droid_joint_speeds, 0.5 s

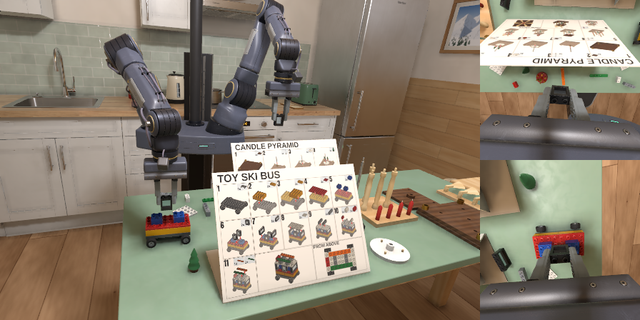R joints -14 70 10 62 -33 61 24, 581 -6 902, -1 -1 -100, 24 -97 0, 31. L joints 28 -6 12 118 -20 63 6, 309 338 1104, 0 0 -100, 23 -97 0, 31. Torso joints 595. Base. Camera 1308 158 1298, -94 5 -34, 3 100 6

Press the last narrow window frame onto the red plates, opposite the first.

[0.00, 0.09, -0.01, -0.07, 0.00, -0.03, -0.01, 0.99, 0.00, 0.00, 0.00, 0.00, 0.00, 0.00, 0.00, 1.00, 0.000, 0.000, 0.000, 0.000]
